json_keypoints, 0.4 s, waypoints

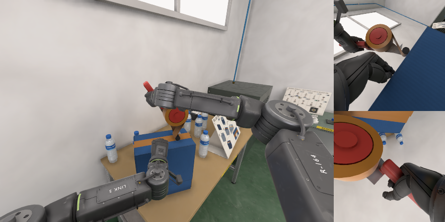R 678 -232 511, 84 -53 12, 47 60 -65, 0, tips 8 19 105, 20 30 75, 4 25 68, -7 21 69, -17 27 73. L 579 -200 304, 79 -16 -59, -48 42 -77, 0, tips 10 -43 101, 19 -44 106, 3 -46 107, -11 -38 102, -23 -40 92. Base. Head -23 24. Camera 135 -37 684, 84 -36 -40, -39 -92 0
{"right": {"points": [577.3, -168.7, 496.6, 673.3, -238.3, 517.8, 682.7, -226.3, 504.9], "thumb": [7.7, 19.0, 104.7], "index": [19.8, 29.9, 75.2], "middle": [4.1, 24.5, 67.8], "ring": [-7.2, 21.4, 68.8], "little": [-17.0, 27.4, 73.1]}, "left": {"points": [484.1, -180.5, 374.5, 574.5, -195.6, 296.4, 584.1, -204.0, 311.8], "thumb": [9.8, -42.5, 101.2], "index": [18.6, -44.2, 106.1], "middle": [2.6, -45.7, 107.1], "ring": [-10.5, -38.5, 102.0], "little": [-22.9, -40.0, 92.0]}, "base": [0.0, 0.0, 0.000], "head": [-0.405, 0.414]}

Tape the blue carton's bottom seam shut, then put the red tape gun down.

{"right": {"points": [587.0, -115.9, 492.0, 682.7, -186.3, 511.6, 692.6, -173.4, 499.1], "thumb": [9.2, 24.6, 104.4], "index": [20.3, 28.5, 72.8], "middle": [3.7, 25.0, 65.5], "ring": [-7.0, 20.8, 66.5], "little": [-14.1, 24.6, 67.7]}, "left": {"points": [486.7, -181.4, 369.0, 576.4, -196.4, 290.1, 586.2, -204.9, 305.4], "thumb": [12.5, -41.0, 101.4], "index": [17.5, -37.7, 103.7], "middle": [3.5, -38.8, 104.0], "ring": [-10.5, -38.4, 102.0], "little": [-22.9, -39.9, 92.0]}, "base": [0.2, 0.2, 0.000]}
